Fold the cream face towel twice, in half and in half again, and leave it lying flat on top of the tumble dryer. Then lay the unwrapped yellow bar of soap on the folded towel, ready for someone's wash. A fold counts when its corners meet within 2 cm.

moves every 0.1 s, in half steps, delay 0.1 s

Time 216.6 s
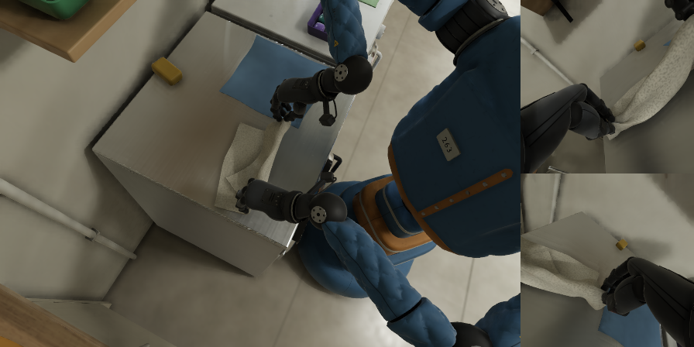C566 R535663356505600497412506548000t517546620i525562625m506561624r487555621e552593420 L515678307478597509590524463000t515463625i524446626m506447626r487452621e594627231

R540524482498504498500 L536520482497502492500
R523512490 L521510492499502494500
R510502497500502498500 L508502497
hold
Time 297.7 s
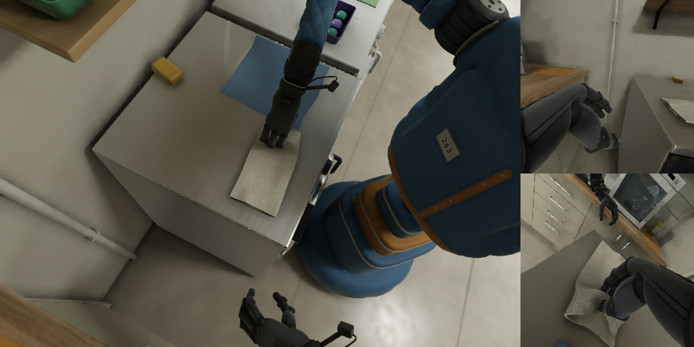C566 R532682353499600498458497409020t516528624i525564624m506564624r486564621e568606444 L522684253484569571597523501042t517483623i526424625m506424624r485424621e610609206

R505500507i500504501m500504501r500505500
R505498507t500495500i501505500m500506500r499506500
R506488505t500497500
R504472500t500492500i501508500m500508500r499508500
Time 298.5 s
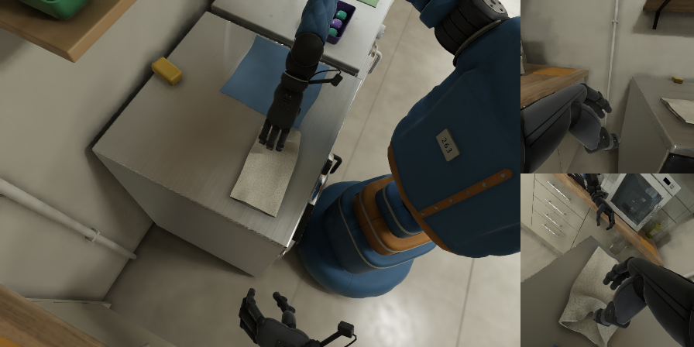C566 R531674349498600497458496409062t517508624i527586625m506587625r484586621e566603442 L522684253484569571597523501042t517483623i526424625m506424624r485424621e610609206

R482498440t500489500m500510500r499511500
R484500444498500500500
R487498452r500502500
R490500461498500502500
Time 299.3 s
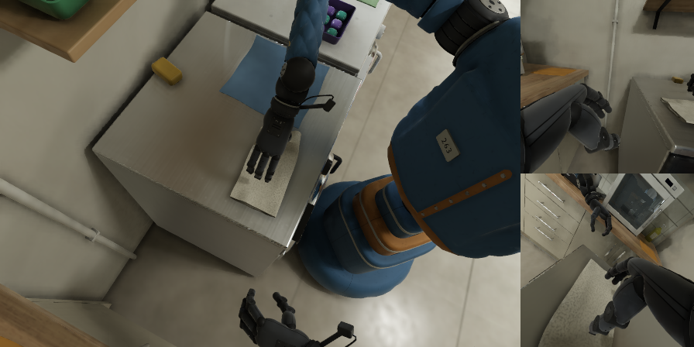C566 R526674333498600496458495409083t516497624i528596625m506596625r483597621e556602428 L522684253484569571597523501042t517483623i526424625m506424624r485424621e610609205

hold
hold
R507522507500498500500
R511548511500496500500
R511554511500494500500
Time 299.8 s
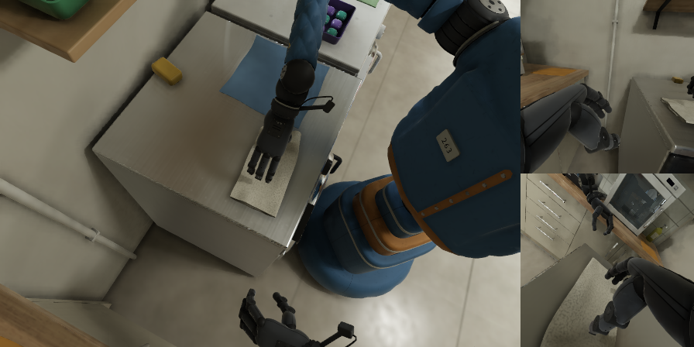C566 R527680334498600496459495409083t516497624i528596625m506596625r483597621e556605429 L522684253484569571597523501042t517483623i526424625m506424624r485424621e610609206

R508542505500494500500e492514485
R504524500
R502506500
Rt500503500i500498500m500498500r500498500
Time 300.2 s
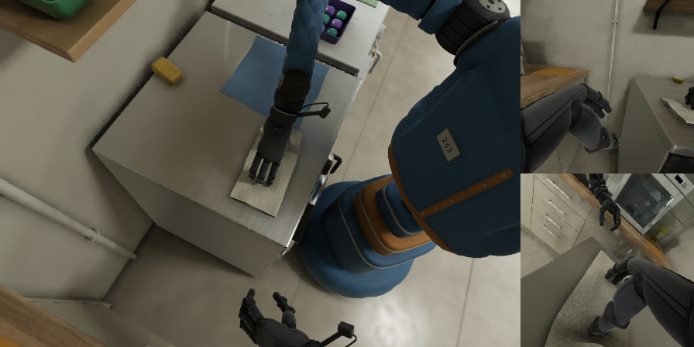C566 R527685335498600496462495408084t516496624i528596625m506596625r483597621e555606428 L522684253483569571597523501042t517483623i526424625m506424624r485424621e610609206

Rt501507501r500495500
Rt501520502i499490501m500494500r500495500
Rt502533500i499483501m500491500r500495500
Rt502534498i499483500m500490499
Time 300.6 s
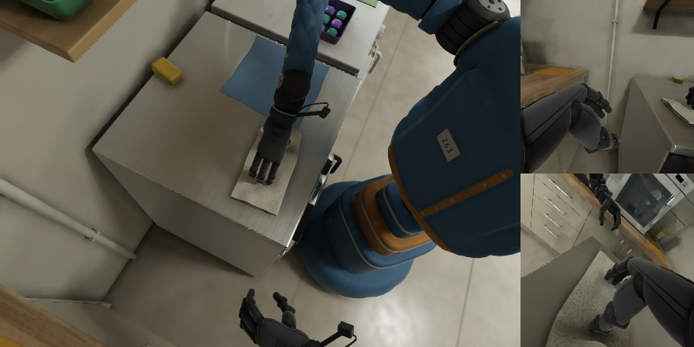C566 R527685335498600496462496408064t516508625i527587626m506591625r483591621e555606428 L522684253484569571597523501042t517483623i526424625m506424624r485424621e610609206

Rt502528496i499486499m500491499r500496500
Rt501515496i500491498m500493499r501494500
Rt500500499i500498499m500497500r500496500
Rt499483502i501507500m500503501r500499500
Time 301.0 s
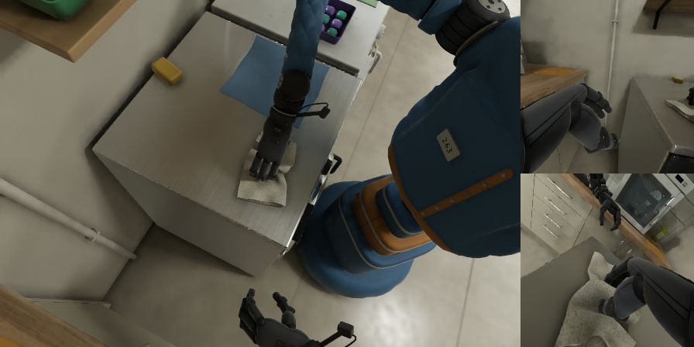C566 R527685335498600495462495408029t518533621i526575624m506581624r484586621e555606428 L522684253484569571597523501042t517483623i526424625m506424624r485424621e610609206

Rt499473502i501512500m500507501r500503500
Rt499473502i501512500m500507501
R504504502502500500500t500477500i501509500m500505500
Rt500483499m500503500
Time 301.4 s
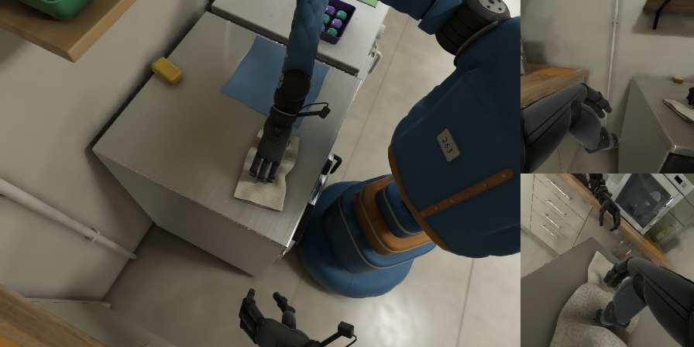C566 R527685334498600496462495408064t517508624i527588625m506589625r484588621e555606428 L522684253484569571597523501042t517483623i526424625m506424624r485424621e610609206

Rt500488499i500501500
Ri500499500
Rt500505501i500496500m500496500r500497500
hold
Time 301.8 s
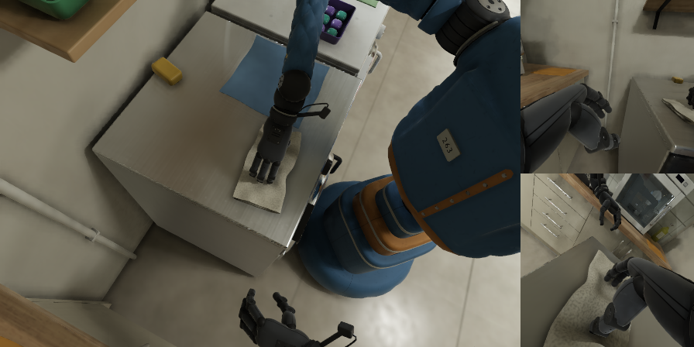C566 R527685335498600496462496408075t516498623i527589625m506589624r484588621e555606427 L522684253484569571597523501042t517483623i526424625m506424624r485424621e610609206

Rt500508501
Ri500498500
hold
Rt501506500
hold
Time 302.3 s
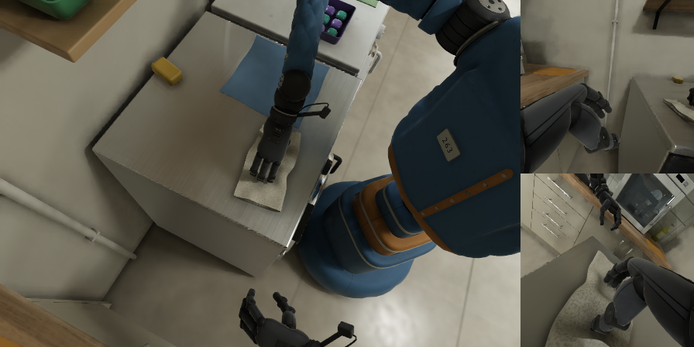C566 R527685335498600496462496408068t516502623i527586625m506586624r484586621e555606427 L522684253484569571597523501042t517483623i526424625m506424624r485424621e610609206

Rt501506500
Rt501508501i500496500m500498500r500496500
Rt501519500i499489500m500494500r501494500
Rt502531497i499483498m500490499r501494500
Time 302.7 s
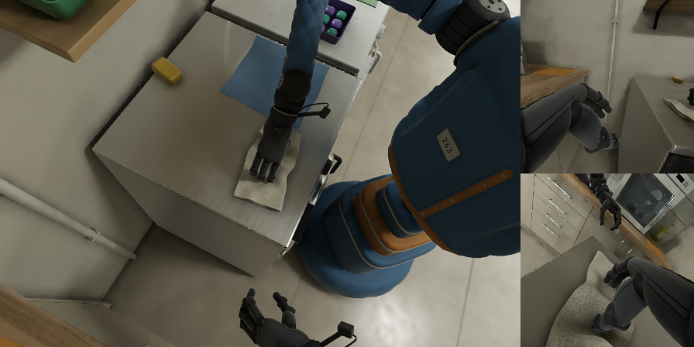C566 R527685335498600496462496408059t516507624i527582625m506585624r484582621e555606427 L522684253484569571597523501042t517483623i526424625m506424624r485424621e610609206

Rt503535494i499481497m500488498r500495500
Rt502527493i499483497m500487498r501491500
Rt501510497m500489499r501488500
Rt500498501i500495500m500493500r501488500
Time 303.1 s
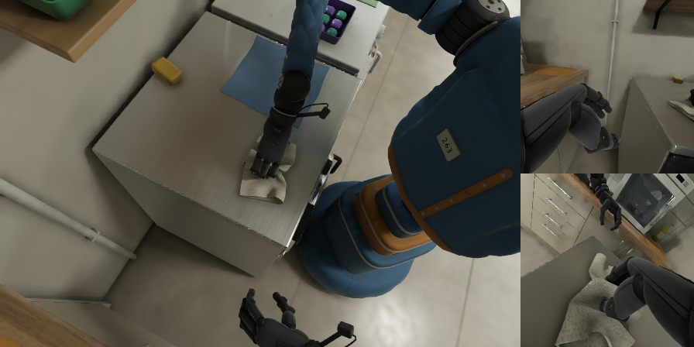C566 R527685335498600496462495408013t518537619i525565623m506570623r485572621e555606428 L522684253484569571597523501042t517483623i526424625m506424624r485424621e610609206

Rt500494503i500497501m500496501r501491500
Rt499494503i500499501r501494500
Rt499495502i500500501m500499501r500498500
Rt499491502i501506501m500504501r500505500
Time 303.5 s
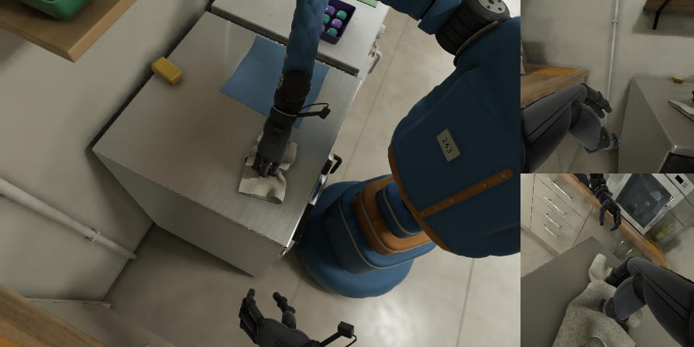C566 R527685335498600496462495408017t518532622i525563624m506567624r486564621e555606428 L522684253484569571597523501042t517483623i526424625m506424624r485424621e610609206

Rt499486502i501512501m500509501r499510500
Rt499485502i501513501m500510501r499510500
Rt500486501i501511500m500509500r499509499
Rt500488500i501507499m500506500
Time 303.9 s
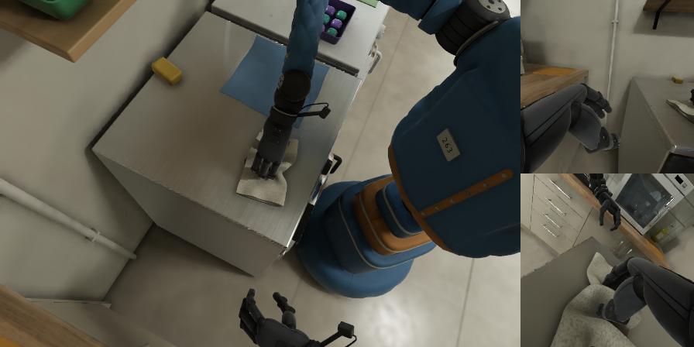C566 R527685335498600496462495408039t517521623i526576625m506576625r485575621e555606428 L522684253484569571597523501042t517483623i526424625m506424624r485424621e610609206

Rt500490500i500505500
Rt500492500i500503500r500501500
Rt500500501i500499500m500499500r500497500
Rt501513499i500494500m500497500
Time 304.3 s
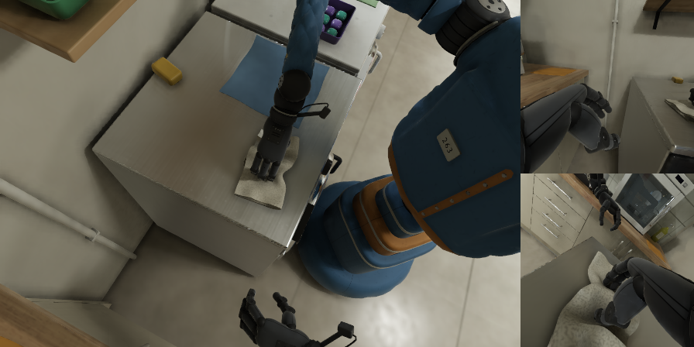C566 R527685334498600496462495408048t517515623i527580624m506579624r485577621e555606428 L522684253484569571597523501042t517483623i526424625m506424624r485424621e610609206

Rt502525496i499487499m500494499
Rt503536490i499482497m500491498
Rt503529490i499483496m500490498r500496500
Rt501515495i499488497m500491499r501493500
